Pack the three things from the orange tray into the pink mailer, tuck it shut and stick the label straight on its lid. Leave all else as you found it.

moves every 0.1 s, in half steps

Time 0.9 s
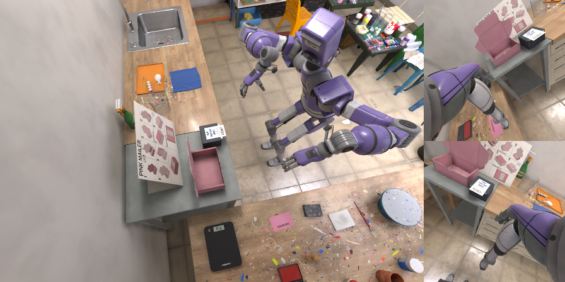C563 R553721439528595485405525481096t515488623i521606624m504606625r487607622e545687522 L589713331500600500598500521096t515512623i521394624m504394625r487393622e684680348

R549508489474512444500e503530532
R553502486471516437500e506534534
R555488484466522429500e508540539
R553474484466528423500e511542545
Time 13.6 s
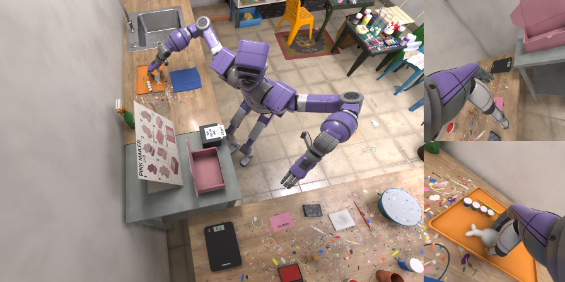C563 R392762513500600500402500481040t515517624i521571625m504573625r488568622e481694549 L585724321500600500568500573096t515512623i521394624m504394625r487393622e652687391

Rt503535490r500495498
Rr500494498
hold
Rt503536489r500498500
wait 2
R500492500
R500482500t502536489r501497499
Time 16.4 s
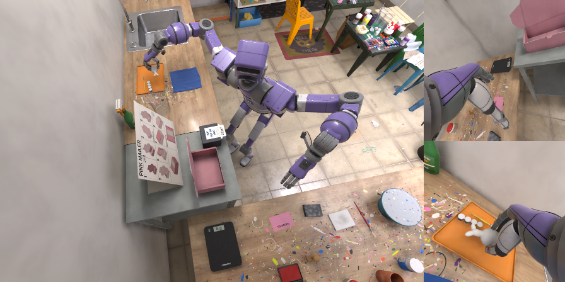C563 R392741513500600500402500481040t515517624i521571625m503573625r488566621e483699551 L585724321500600500568500573096t515512623i521394624m504394625r487393622e652687391

Re490542503
Rt501536489m501488496r500498500e488544501
R509490491502492498500e492536501
R526470477502482500500e500520502
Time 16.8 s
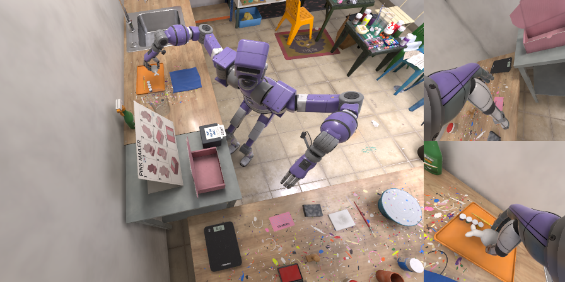C563 R393739512500600500403500477040t514517624i521570625m504573625r488566622e481708551 L585724321500600500568500573096t515512623i521394624m504394625r487393622e652687391

R545446465500470500500
R558428456500460500500
R563424445500458498500
R566428437500458498500
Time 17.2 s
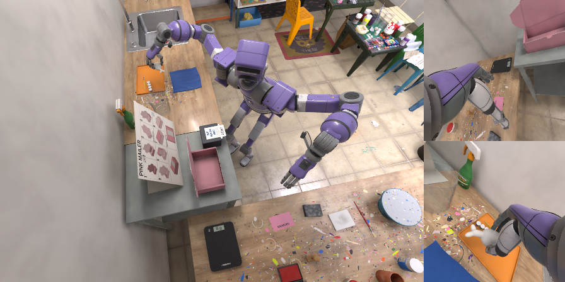C563 R405725502500600500412500453040t514517624i521570625m504573625r488566622e482708552 L585724321500600500568500573096t515512623i521394624m504394625r487393622e652687391

R569440426500464498500
R570456416500474500500e479498490
R565474409500482500500e473504489
R560490399498488498500
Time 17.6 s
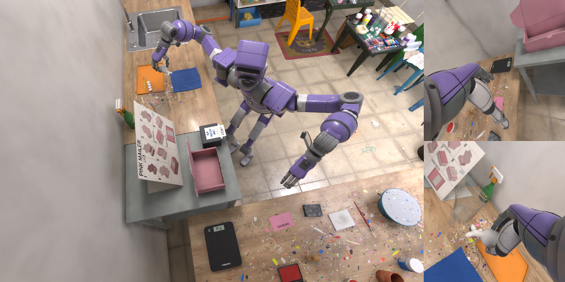C563 R419717485499600501422500438040t514517624i521570625m504573625r488566622e478708550 L585724321500600500568500573096t515512623i521394624m504394625r487393622e652687391

R556498400498492498500
R560500401500492498500
R562494403500492498500
R556492404498492498500
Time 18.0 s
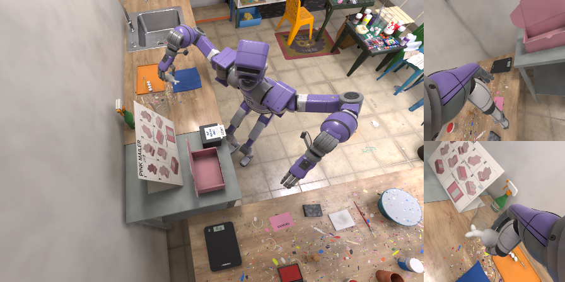C563 R431717465500600501425500434040t514517624i521570625m504573625r488566622e468706544 L585724321500600500568500573096t515512623i521394624m504394625r487393622e652687391

R556492398498492498500
R554496398500492498500
R556498398500492500500t504536489m501487496r500496499e400518386
R554498400500492500500e413510376
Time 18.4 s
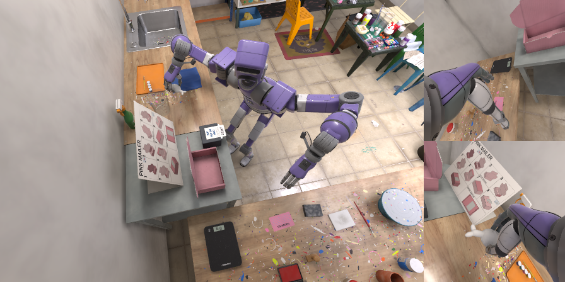C563 R442716444500600500429500430040t514517624i521570625m504573625r487566621e448709526 L584724321500600500568500573096t515512623i521394624m504394625r487393622e652687391

R556496400500492500500e422502367
R554500402500492498500e445488375 Le498498500
R558504399500492500500e464470383
R560504401500492500500r500498500e477454398
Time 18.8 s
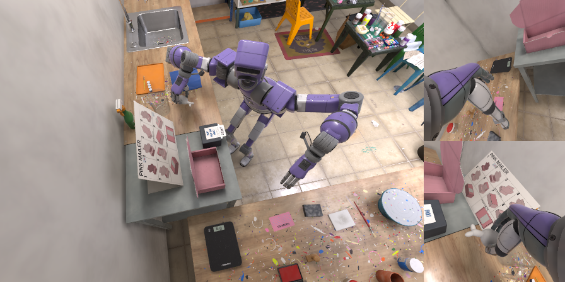C563 R454716423500600501433501426040t515517624i521570625m504572625r487565621e436706499 L585725321500600500568500573096t515512623i521394624m504394625r487393622e651687391

R560502399498492500500e490446401
R557502395498492500500e498446400
R557500395498492500500r501500500e505454393
R558496399498492498500e515454398
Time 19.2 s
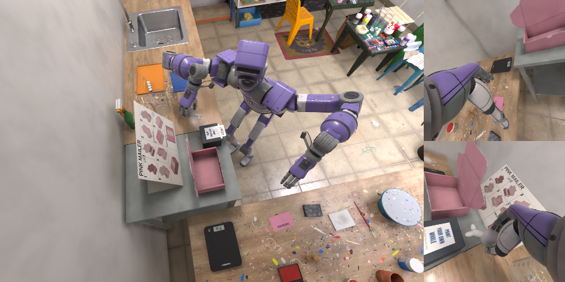C563 R466716402500600501437500423040t515517624i521570625m504572625r488566622e435695477 L585724321500600500568500573096t515512623i521394624m504394625r487393622e651687391

R558496399498492498500e524458399
R560496399498492500500r500498499
R559502395498494500500
R557510395
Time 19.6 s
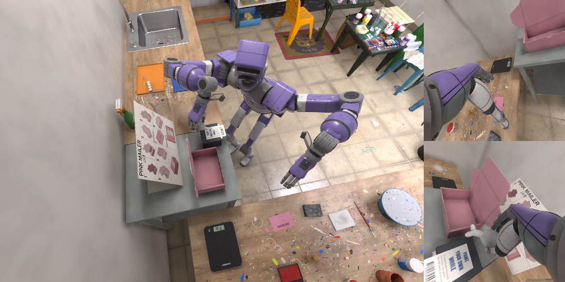C563 R478716381500600501440500420039t515517624i521570625m504572625r488566621e441688455 L585724321500600500568500573096t515512623i521394624m504394625r487393622e651687391

R547524396500502498500r500497499
R536540400498510498500e545508411
R520560407498518500500e542516423
R509578417498526500500e541526429
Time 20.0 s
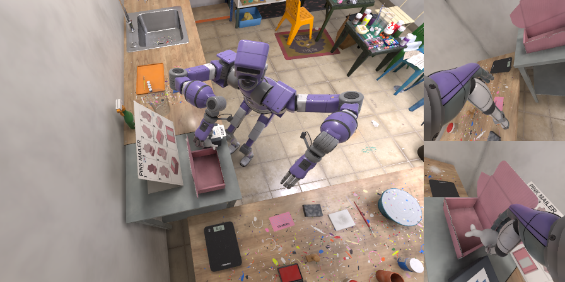C563 R485726361500600501433501426039t515517624i521570625m504572625r488566621e450689436 L585724321500600500568500573096t515512623i521394624m504394625r487393622e651687391

R502584427498528500500
R498570442498526498500
R496544462498518498500
R498520482
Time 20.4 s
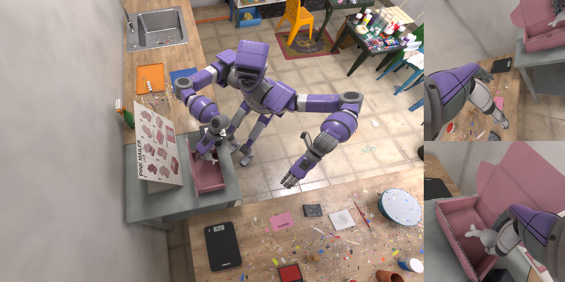C563 R485738350500600500422500437039t515517624i521570625m504572625r488565621e457695425 L585724321500600500568500573096t515512623i521394624m504394625r487393622e651687391

hold
hold
hold
hold
R500524500500502500500
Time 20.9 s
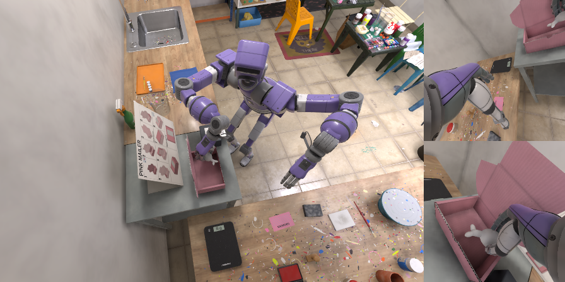C563 R485738350501600500422500437039t515517624i521570625m504572625r488565621e457696425 L585724321500600500568500573096t515512623i521394624m504394625r487393622e651687391

R500552498
R500574498
R498580500e496536496
R498574504 Le502502500
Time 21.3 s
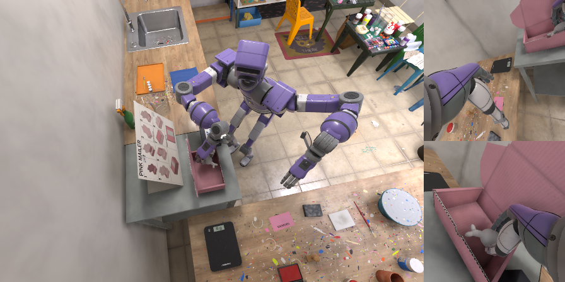C563 R485751350500600500422500438039t515517624i521570625m504572625r488565621e456703424 L585724321500600500568500573096t515512623i521394624m504394625r487393622e652687391

R500560504
R500548504
R500528500t502527493i499485496m500490497r500498500
R500518500t500510499i500495499m500497499r500499500
